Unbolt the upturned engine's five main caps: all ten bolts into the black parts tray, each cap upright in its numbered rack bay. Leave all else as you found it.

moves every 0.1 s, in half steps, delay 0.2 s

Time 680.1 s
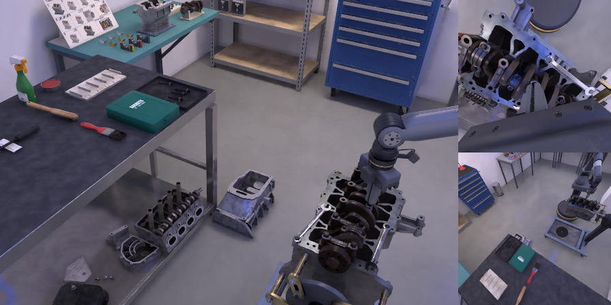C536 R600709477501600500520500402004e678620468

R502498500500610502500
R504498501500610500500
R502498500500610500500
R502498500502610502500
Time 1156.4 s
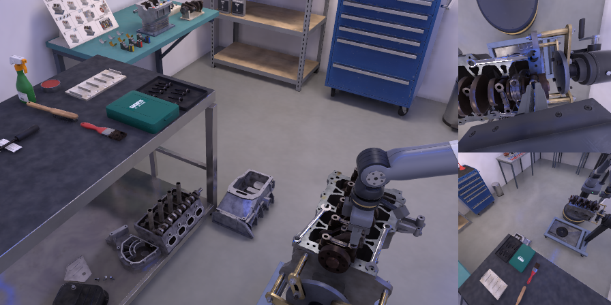C536 R581710442500600500450500414006e659620432

R504498501500610500500
R502498500500610502500
R502498500500610502500
R502500500500610500500
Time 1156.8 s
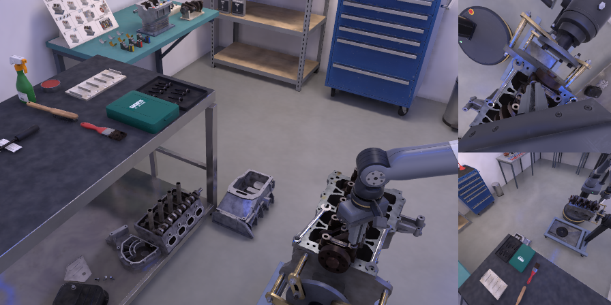C536 R581710442500600500402500478006e659620432

R502500500500608500500
R502500500500610500500
R504498501500610500500
R504498501500610500500
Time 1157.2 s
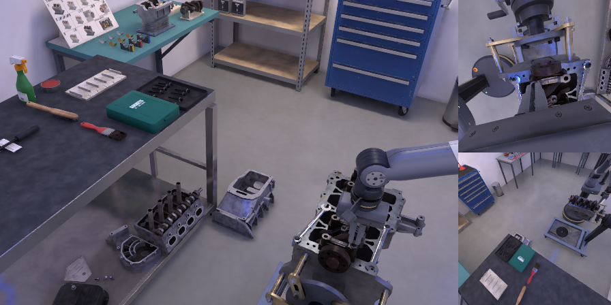C536 R581710442500600500417500556006e659621432

R502498502500610502500
R502500502500602502500
R502504500500564500500
R502508500
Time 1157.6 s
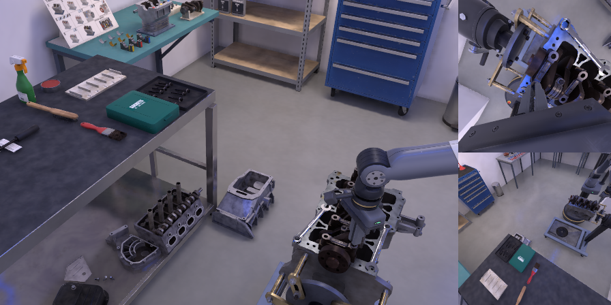C536 R581710442500600500483500599006e659620432

R502512500
R502514500
R502514500500500500500
hold
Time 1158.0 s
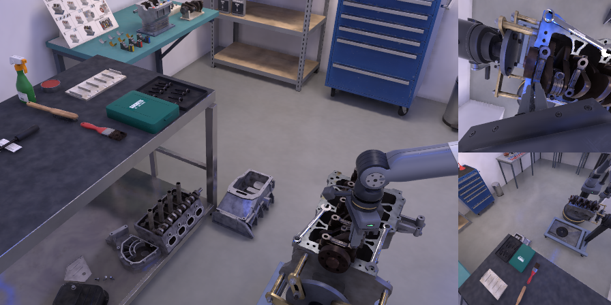C536 R581712442500600500493500600006e659621432

hold
R502514500500484500500
R502514500500464500500
R502514500500432498500
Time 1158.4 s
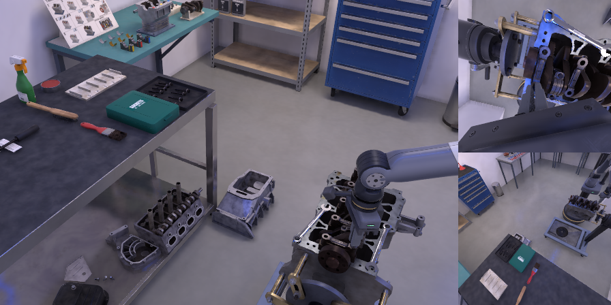C536 R581712442499600500489499599006e659621432

R502512500498404498500
R502514502498390500500
R502514502500386500500
R500514502500388500500
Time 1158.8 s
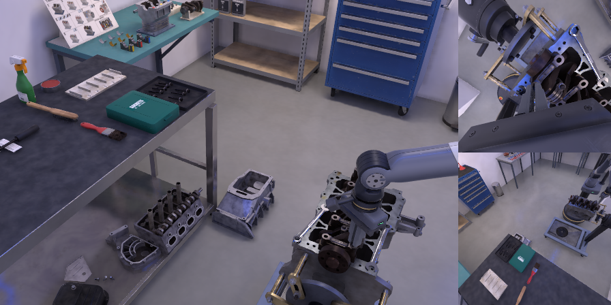C536 R581712442500600500433500574006e659621432

R500514502500390498500
R500514502500388500500
R498514502500386500500
R498514502500390500500
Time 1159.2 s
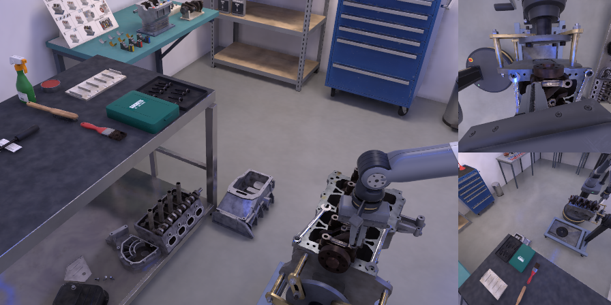C536 R582712442500600500400500501005e659621432

R498514502500388500500
R496514501500388500500
R496514499500388500500
R496514499500388500500
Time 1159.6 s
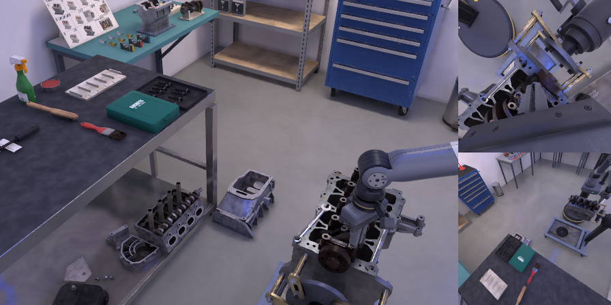C536 R582712442500600500438500422005e659620432

R496514499500386500500
R496514497500388500500
R496514497500388500500
R497514496500388500500
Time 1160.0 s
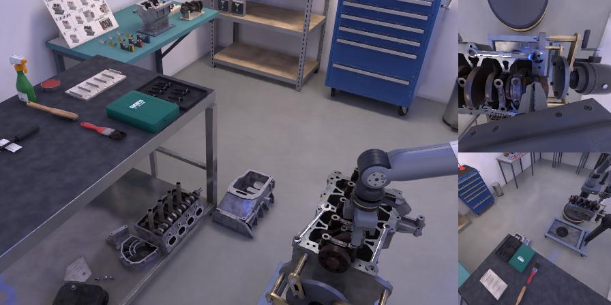C536 R582711442500600500505500400005e659621432

R497514496500390500500
R497514494500388500500
R499514494498388500500
R499514494498388500500
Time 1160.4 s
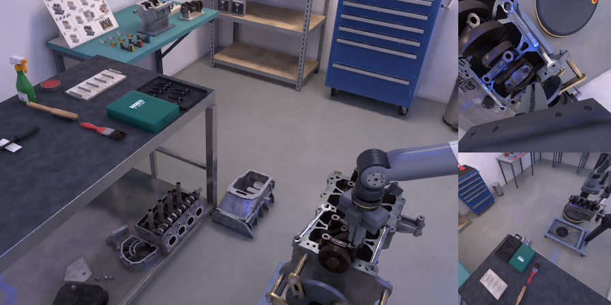C536 R582711443500600501576500435005e659621432

R501514494498388500500
R501514494500386500500
R501514494498386500500
R503514494498388500500
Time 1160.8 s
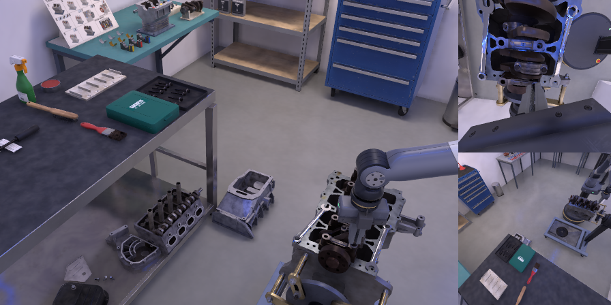C536 R581711442500600501598500522006e659621432

R503514496498388500500
R503514496500388500500
R504514497500396500500
R504514499498434498500
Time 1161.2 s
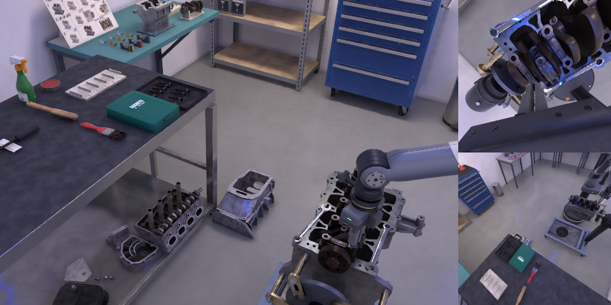C536 R581711442499600501551500586006e659621432

R504514499498474498500
hold
hold
R504502499
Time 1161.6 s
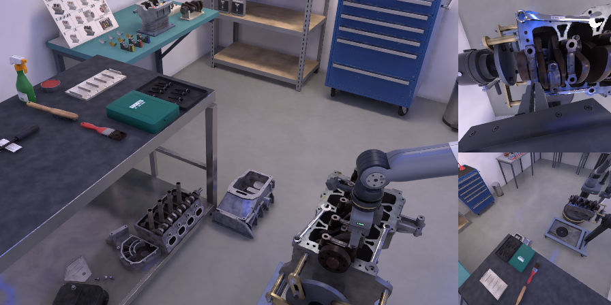C536 R581711442500600501533500594006e659621432

R504492499498502500500
R504490501500514500500
R502492502500534500500
R502498500500566500500
R502498500500594500500
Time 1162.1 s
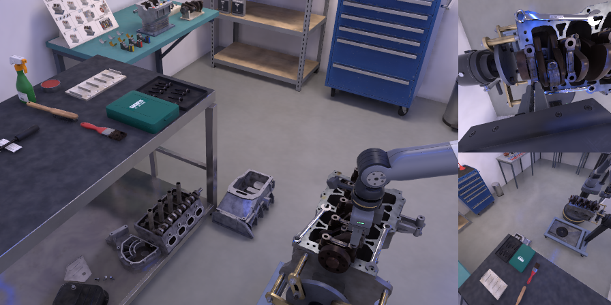C536 R581710442500600501540500592006e659620432

R502498500500604500500
R502498500500610500500
R502500502500610500500
R502498500500610502500
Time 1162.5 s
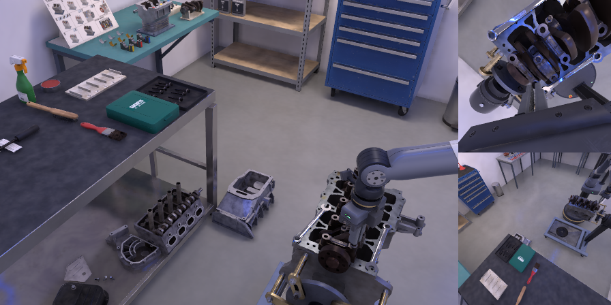C536 R581710442500600500594500535006e659620432

R502498500500608502500
R504498501500608500500
R502500500500610500500
R502498500500610500500
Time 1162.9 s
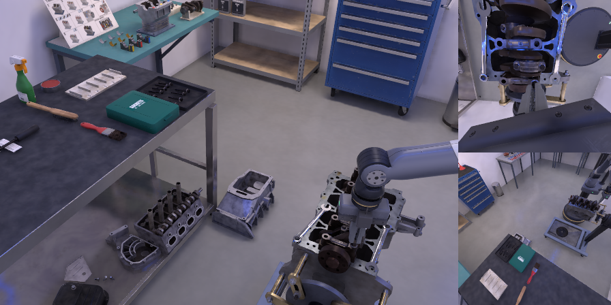C536 R581710442500600500594500465006e660620432

R502498500500608500500
R502498500500610500500
R502500500500610500500
R502500502500612500500
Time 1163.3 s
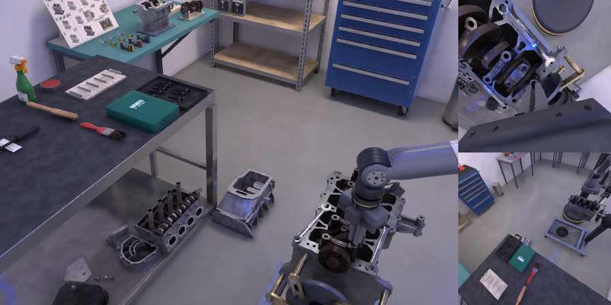C536 R581710442500600500539500408006e659620431

R504500503500610500500
R504498501500610502500
R502498500500610502500
R502498500500610500500
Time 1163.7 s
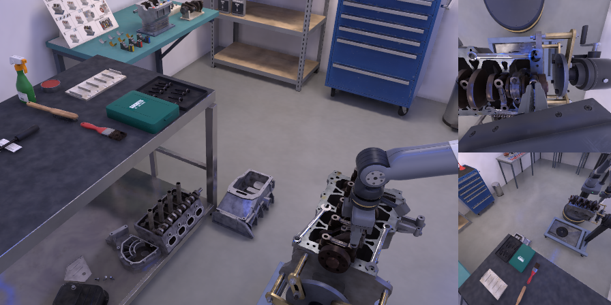C536 R581710442501600500459501409006e659620432

R502500500500610500500
R502498500500610500500
R504498501500612502500
R504498501500610502500
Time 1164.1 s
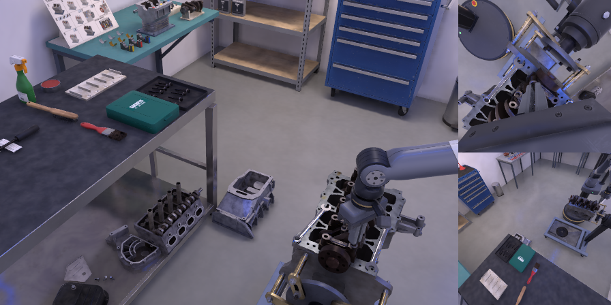C536 R581710442500600500405500468006e659620432

R502498500500610500500
R502498502500608500500
R502500500500608500500
R502500500500610500500
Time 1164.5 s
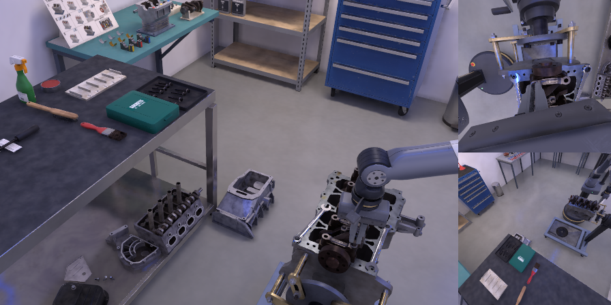C536 R581710442500600500412500548006e659620432

R502500500500610500500
R504500501500602502500
R504502501500562502500
R504506501500524500500
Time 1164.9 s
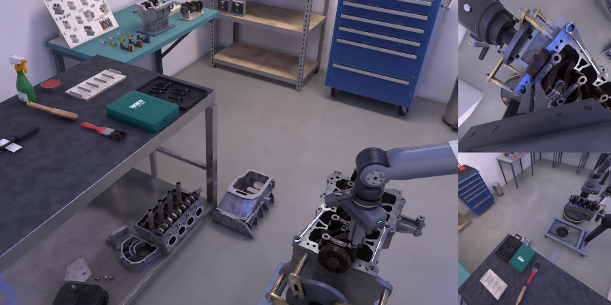C536 R581710442500600500475500597006e659620432

R502514502
R502516500
R502514500
hold
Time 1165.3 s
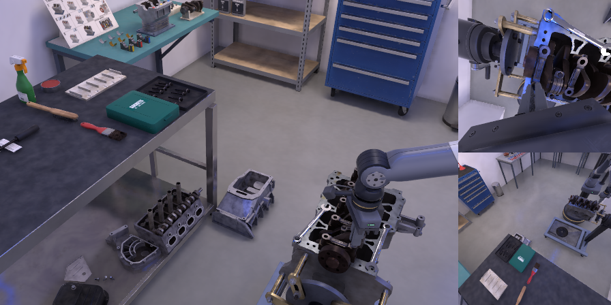C536 R581711442500600500494500600006e659620432

hold
R502514500500484500500
R502514500500462500500
R502514500500432498500
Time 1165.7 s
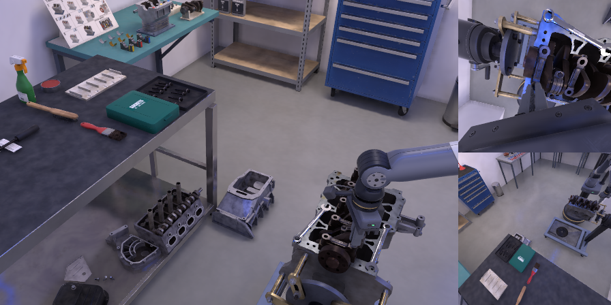C536 R581711442499600500490500599006e659620432

R500514500500404498500
R500514502498390500500
R500514502498388500500
R498514500500388500500
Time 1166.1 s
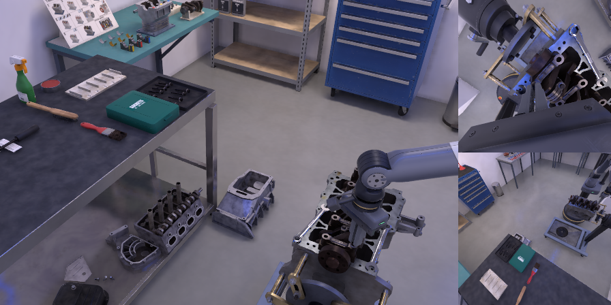C536 R582711442500600500433500575006e659621432

R498514500500388500500
R498514500500388500500
R498514500500388500500
R498514500500388500500
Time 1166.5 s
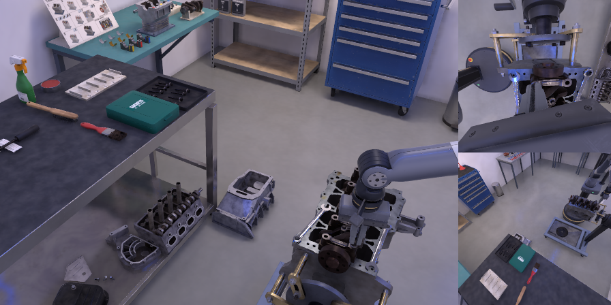C536 R582711442500600500400500502005e659620432

R498514498498388498500
R498514498498388498500
R498514498500388500500
R498514498500388500500
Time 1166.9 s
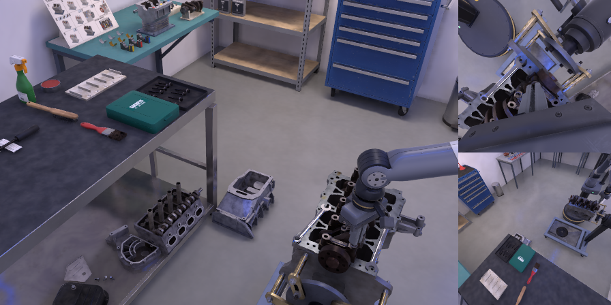C536 R582711442500600500431500428005e659621432

R499514496500388500500
R497514496498388500500
R497514496498388500500
R499514496500386500500
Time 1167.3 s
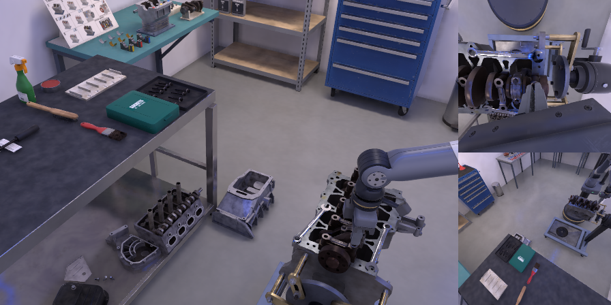C536 R582711442500600500514500401005e659621432

R499514496500386500500
R499514496500388500500
R501514496498388500500
R501514496498388500500
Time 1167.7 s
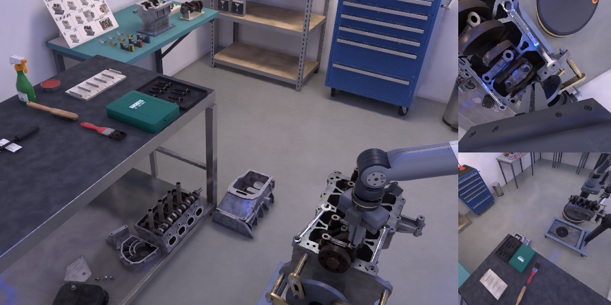C536 R581711442500600501577501436005e659621432

R501514496500388500500
R503514496500390500500
R503514496500390500500
R503514496500388498500
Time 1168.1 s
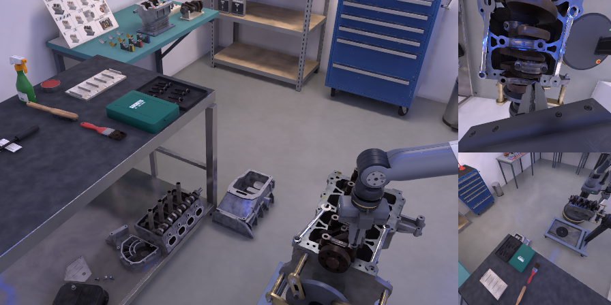C536 R581711442500600500599500512006e659621432

R502514498500388498500
R502514498498388500500
R502514498498394500500
R502514500500432500500
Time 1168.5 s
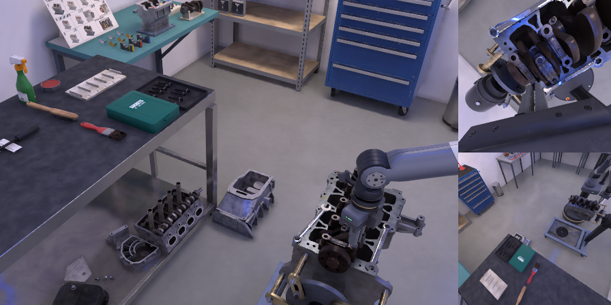C536 R581711442500600500551500586006e659621432

R502514500500474500500
hold
hold
R502500500
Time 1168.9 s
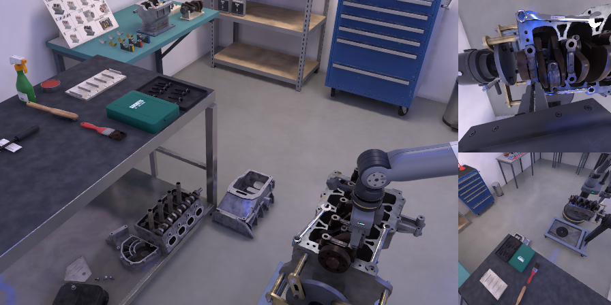C536 R581711442500600501533500594006e659620432

R502488500498502500500
R502486500500514500500
R502492500500534500500
R502500500500566500500
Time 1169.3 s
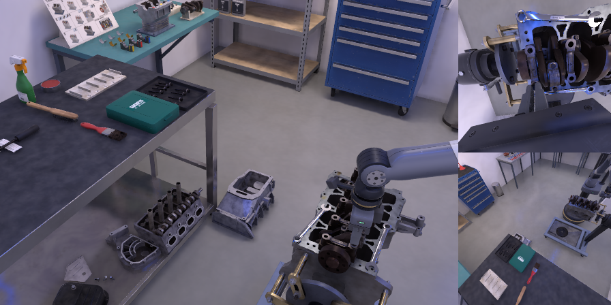C536 R581709442500600500537500593006e660620432

R502500502500594500500
R502500502500606500500
R502500500500608500500
R502500500500612500500
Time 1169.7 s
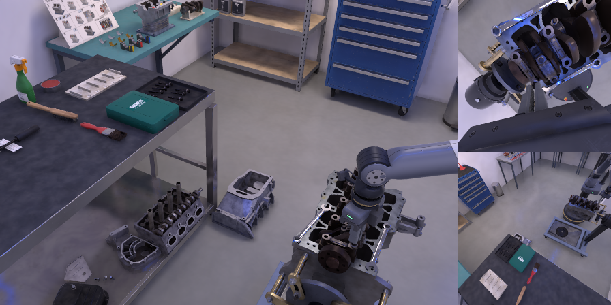C536 R581710442500600500584500554006e659620432

R502500500500612500500
R502498500500608500500
R502498500500610500500
R502498500500610500500
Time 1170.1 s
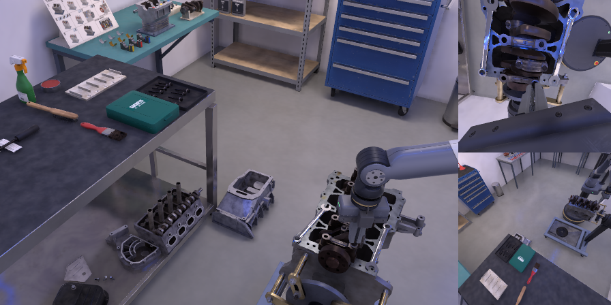C536 R581710442500600500594500465006e659620432

R504500501500610500500
R504500501500610500500
R502498500500610500500
R502498500500610500500
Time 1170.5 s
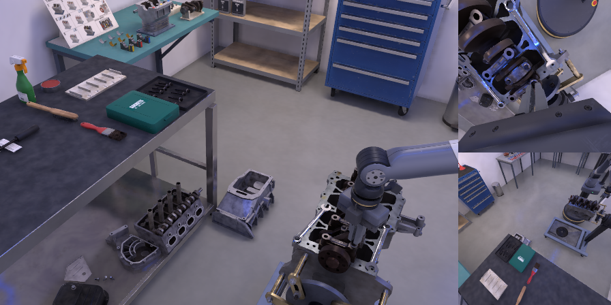C536 R581710442500600500548500412006e659620432

R504500501500608500500
R504500501502608500500
R504498501500610500500
R502498498500610502500
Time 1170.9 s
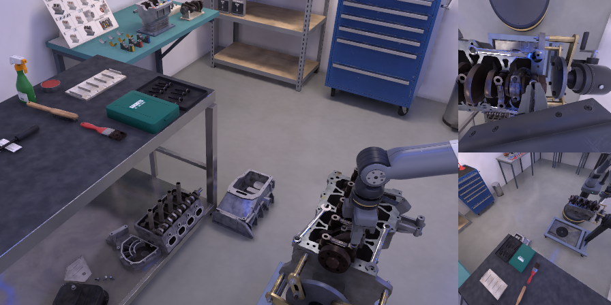C536 R581710442500600500469500405006e659620432

R502498500500610500500
R502498500500610500500
R502498502500610500500
R502498500500610500500
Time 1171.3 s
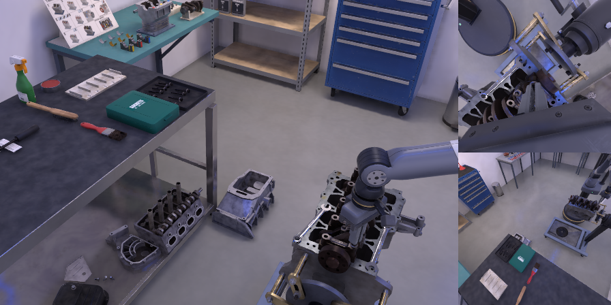C536 R581710442500600500409500459006e660620431

R502500500500610500500
R502500500500608502500
R502498500500612502500
R504498503500612500500
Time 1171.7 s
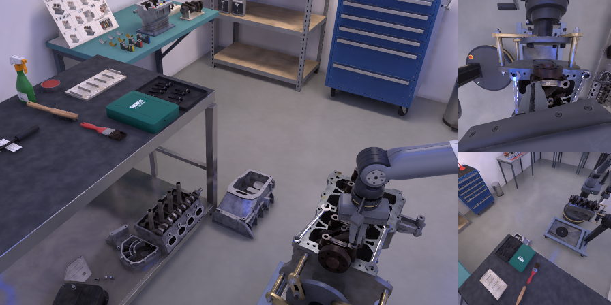C536 R581710442500600500407500538006e659620431

R504498503500610500500
R502498502500608500500
R502498500500602500500
R502504500500564500500
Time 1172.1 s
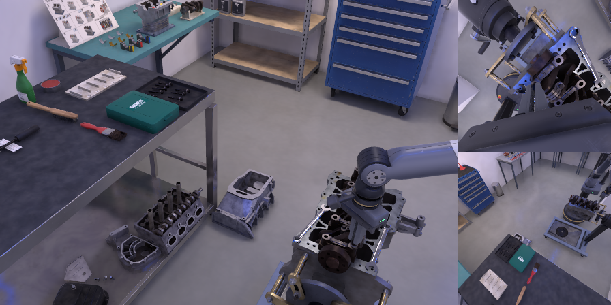C536 R581710442500600500465500594006e660620432

R502510500500522500500
R502514500
R502514500
R502514500
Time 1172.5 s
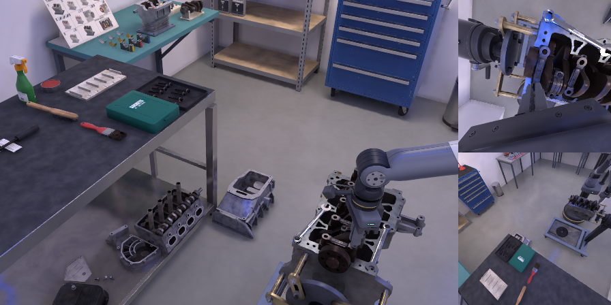C536 R581711442500600500494500600006e659621432

hold
hold
R502514500500484500500
R502514500500462500500
R502514500500432500500
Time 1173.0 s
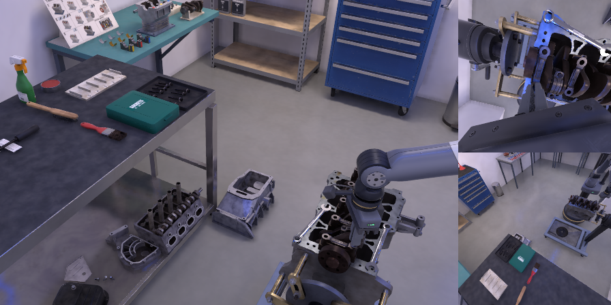C536 R581711442500600500489500599006e659621432

R502514500498406498500
R502514500498390498500
R500514502500386500500
R500514502500388500500
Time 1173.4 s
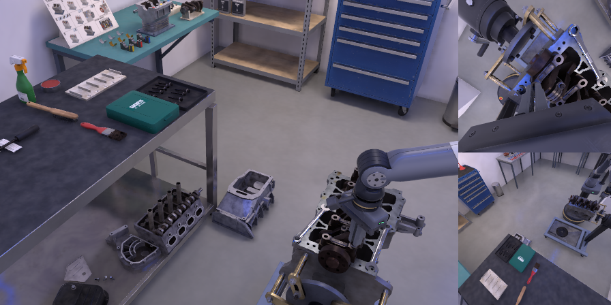C536 R581711442500600500433500574006e659621432

R500514502500390500500
R500514502498388500500
R498514500498386500500
R498514500500388500500
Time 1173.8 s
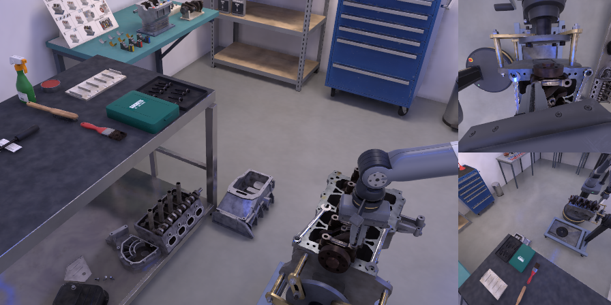C536 R582711442500600500400500491006e659620432

R498514500500390500500
R496514499500388500500
R496514499500388500500
R496514497500388500500
